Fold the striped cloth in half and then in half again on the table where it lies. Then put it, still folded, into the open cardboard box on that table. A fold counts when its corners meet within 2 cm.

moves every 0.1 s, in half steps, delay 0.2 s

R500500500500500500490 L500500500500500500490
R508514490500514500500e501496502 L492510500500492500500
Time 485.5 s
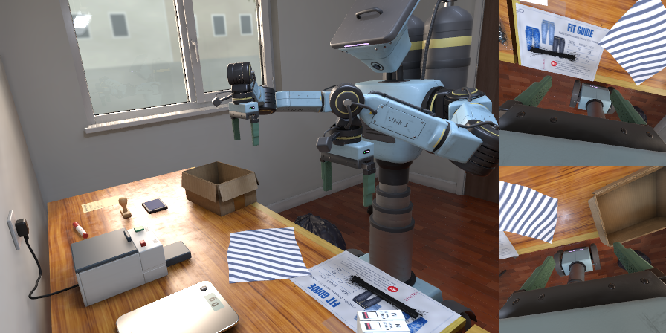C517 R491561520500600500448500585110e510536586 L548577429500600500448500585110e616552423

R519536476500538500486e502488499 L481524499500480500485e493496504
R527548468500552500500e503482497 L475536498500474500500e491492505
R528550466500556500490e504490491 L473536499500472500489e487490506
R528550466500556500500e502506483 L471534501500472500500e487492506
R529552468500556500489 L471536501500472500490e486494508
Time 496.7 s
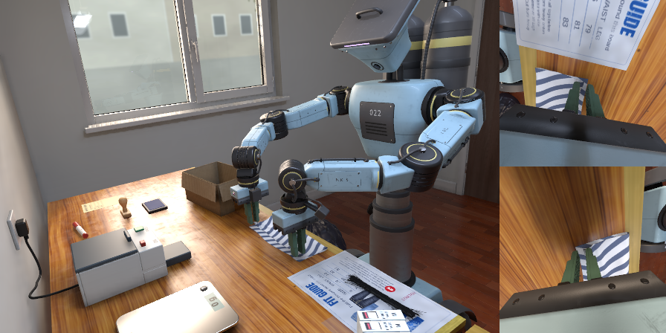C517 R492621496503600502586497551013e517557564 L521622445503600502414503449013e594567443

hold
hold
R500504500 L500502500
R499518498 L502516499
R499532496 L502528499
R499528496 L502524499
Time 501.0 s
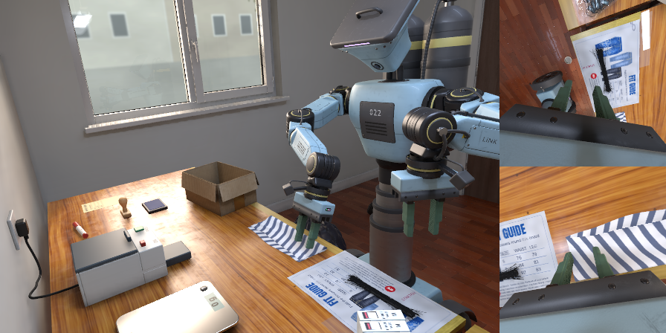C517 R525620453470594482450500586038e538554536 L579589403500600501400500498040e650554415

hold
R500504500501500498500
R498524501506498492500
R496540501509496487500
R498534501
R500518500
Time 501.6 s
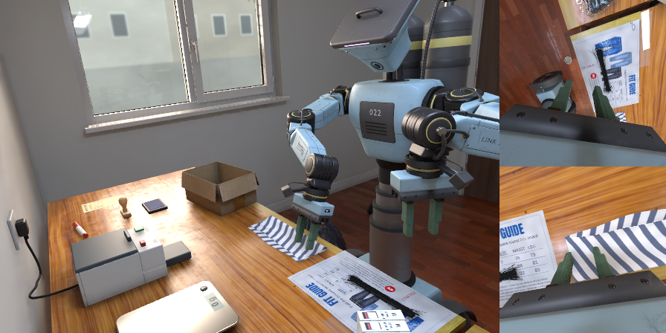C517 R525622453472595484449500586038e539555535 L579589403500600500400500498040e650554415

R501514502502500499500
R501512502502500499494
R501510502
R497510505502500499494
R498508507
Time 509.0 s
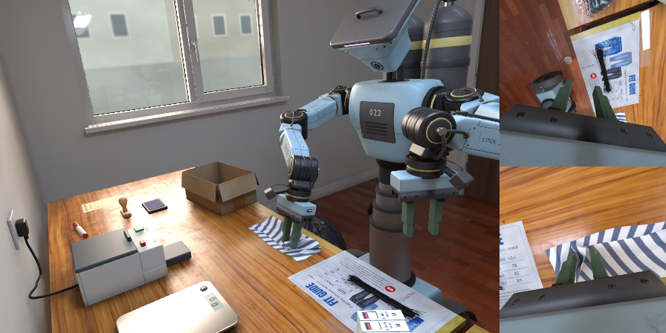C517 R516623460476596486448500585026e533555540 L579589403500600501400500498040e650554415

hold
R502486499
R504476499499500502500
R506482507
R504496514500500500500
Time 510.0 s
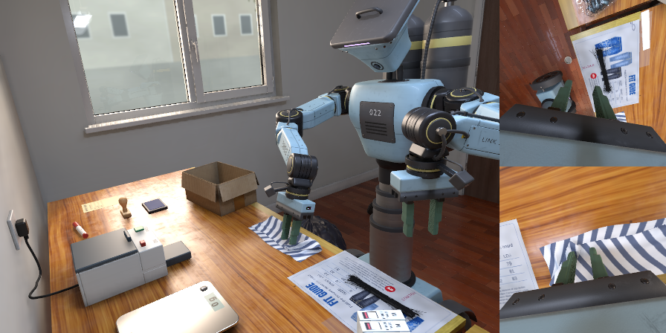C517 R516623463476596485448500585026e530554544 L579589403500600501400500498040e650554415

hold
R500504500
R500508500
R502510499501502498500
R502508499
R501504498500500500507
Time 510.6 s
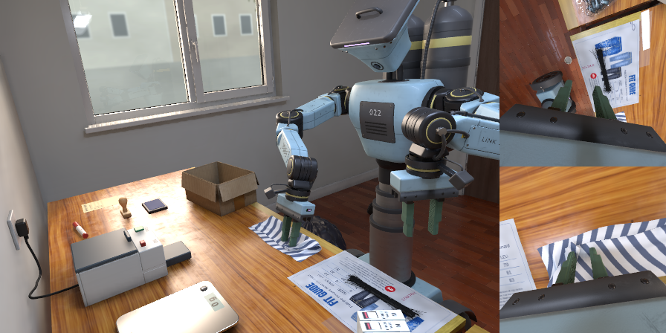C517 R516624463476596486448500585026e530555544 L579589403500600501400500498040e649554415

R503504495
R504504493500500500508
R504504493
R504502493500500500508
R504502493
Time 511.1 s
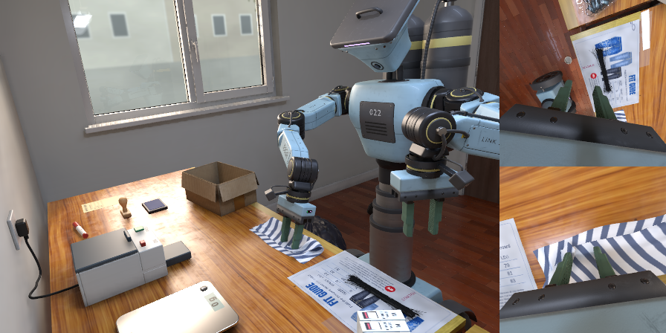C517 R517625462476596486448500586040e531556543 L579589403500600501400500498040e649554415

R504504493500498500507
R506502492
R506502492500500500508
R504504491
R504502491500500500507
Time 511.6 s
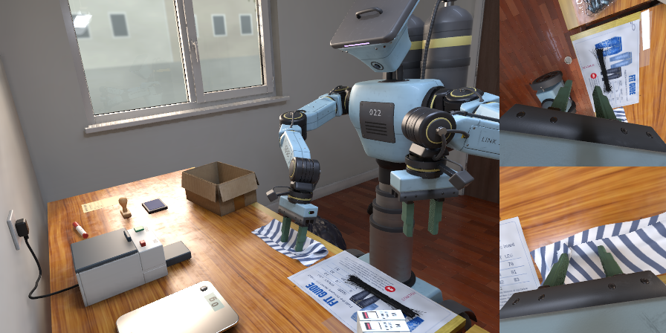C517 R518625460477596485448500585062e533556541 L579589403500600500400500498040e650554415

R504502493
R505502495
hold
hold
hold
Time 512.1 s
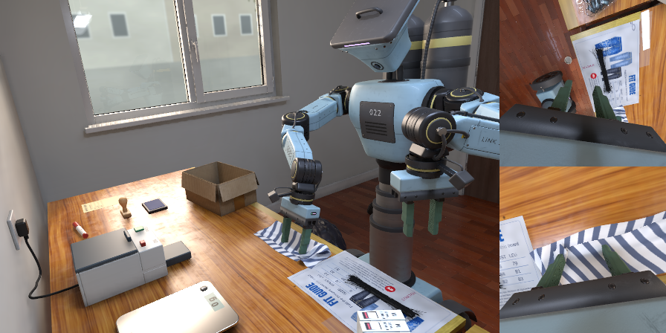C517 R519625458477596485448501585070e535556539 L579589403500600501400500498040e649554415

R498482501 L471512522500518500500
R495462505502500499500 L442524545500536500509
R488460518505500497500 L428530555500542500500
R486470533506498492495 L426532555498544501514
R479480545508498490500 L426532557498546501500
R475488552509498487485 L421532562500548500500
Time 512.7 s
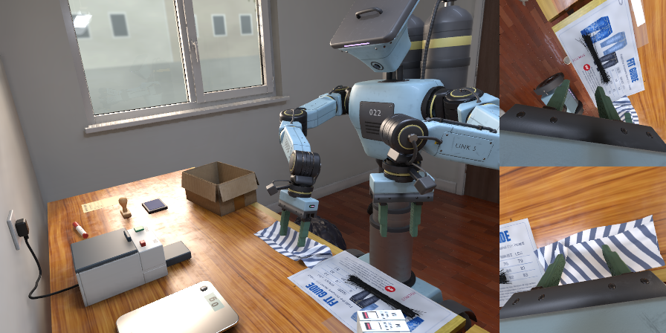C517 R518619460478597487448500585070e533553541 L568593411500600501402500519049e640557416

R474496557508498485500 L421532562500548500500
R474502559508498485489 L423532560501550502500
R474508559511498487500 L423532560501550502500e430504531
R475512554511498487500 L423532560501548502500
R479518547509498487500 L425532559500544500500
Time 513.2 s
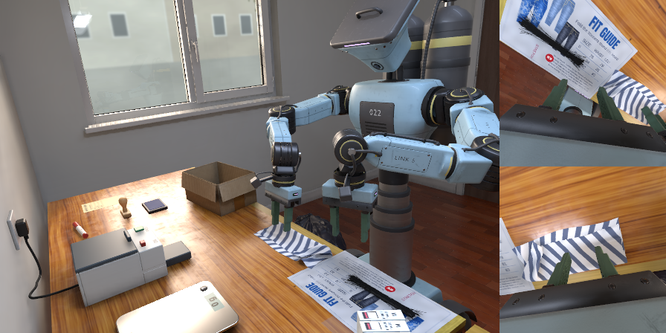C517 R511616474490599494446500584041e523551551 L547602428500600500421500561056e620561422

R483524538506498490500 L430530556498538501500
R491518521 L455518535499522502500
R497506505502500499500 L486506510501508502500
hold
L502500499
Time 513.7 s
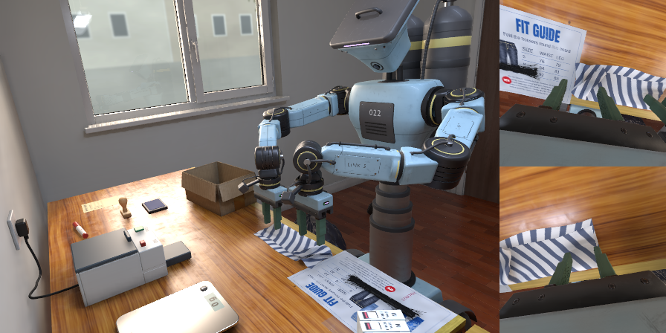C517 R506621485499600500445500583041e520554558 L529610442500600500448500585056e603562433

R498504501
R500520500500498500500
R501536498499496498500 L500500500
R500532500
R499514502
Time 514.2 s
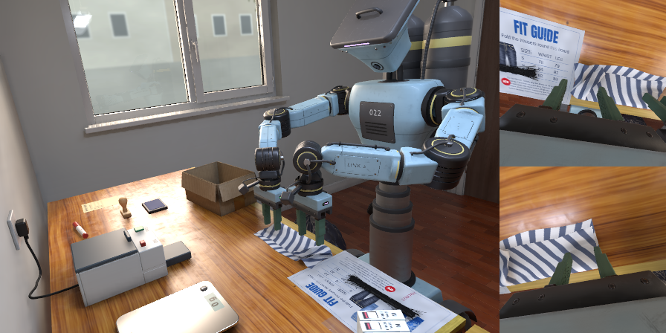C517 R506622485499600501444499583041e520555557 L529610442500600500448500586056e603562433

R493510512
R484508527500502500500
R475506546500504500500
R470506560500506500500
R466506565
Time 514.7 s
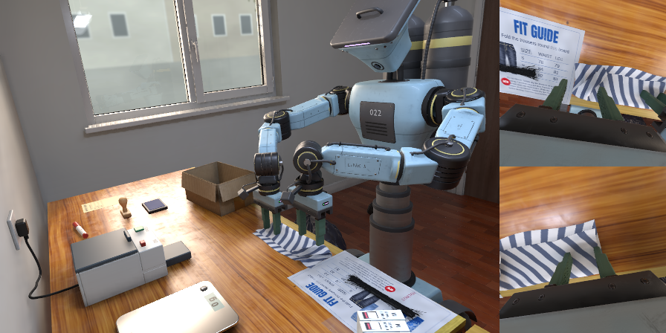C517 R505625487500600500444500583041e519556559 L529610442500600500448500586056e603562433

R466506565501506498500
R468506560
R476506550500504500500
R485506531
hold
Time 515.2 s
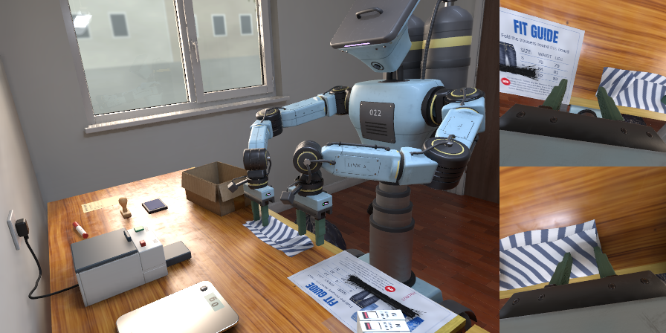C517 R497625503500600500447500585041e513555574 L529610442500600500448500586056e603562433

hold
hold
L480508532495500497509
L457518565493498496519
L449520580493498496500
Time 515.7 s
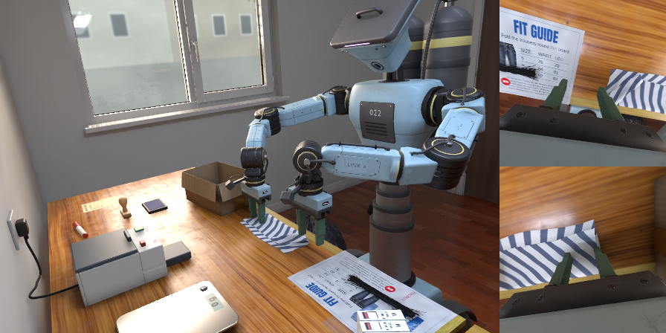C517 R495625506499600500448500585041e512555578 L529610443500600500448500585056e603562433

L454520575493500496509
L458526567493500496500
L464530559
L473536545
L483538527498500501500
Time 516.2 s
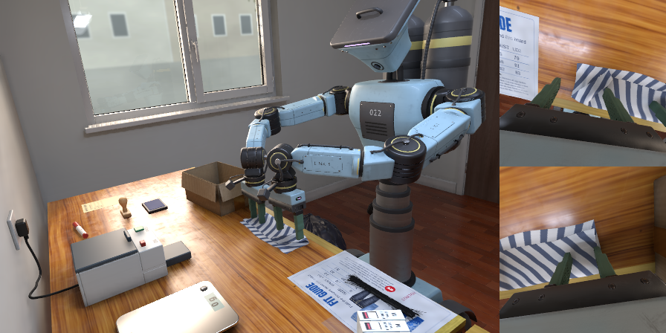C517 R495625506499600500448500585041e512555578 L516616463504600493448508585080e588564449

L494530508
L502518491e503500495
L508508477
L513502472
L516502469
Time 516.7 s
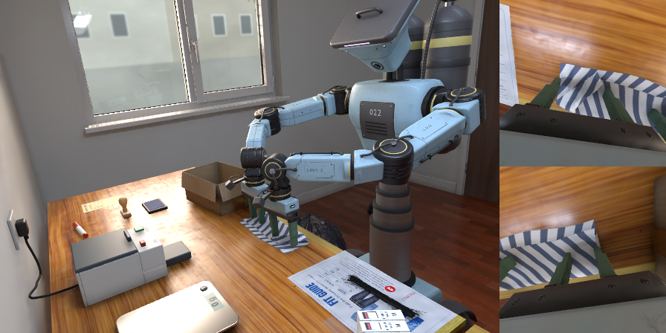C517 R495625506499600500448500585041e512555578 L514624466504600492448509585080e585566456

L515500469
L513500470
L514500467
L516500467
L517500464
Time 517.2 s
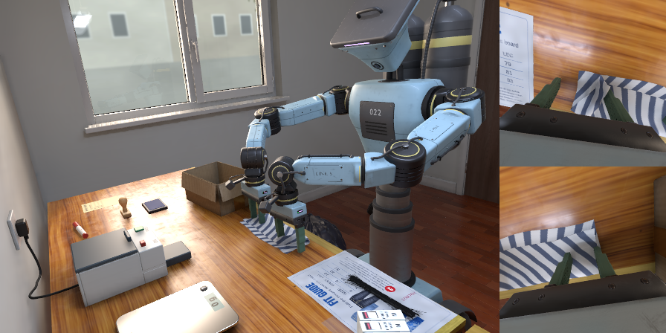C517 R495625506499600500448500585041e512555578 L518624458504600492448509585080e589566449

L517502462
L516502460
L516498460
L517488462
L518464466
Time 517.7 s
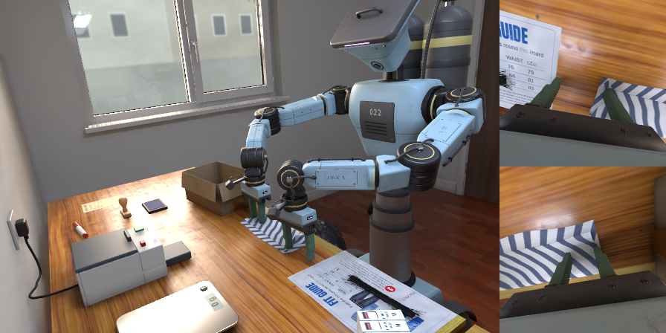C517 R495625506499600500448500585041e512555578 L523624447504600492448509585080e594567443

L519446472
L512460484
hold
R499504502
hold
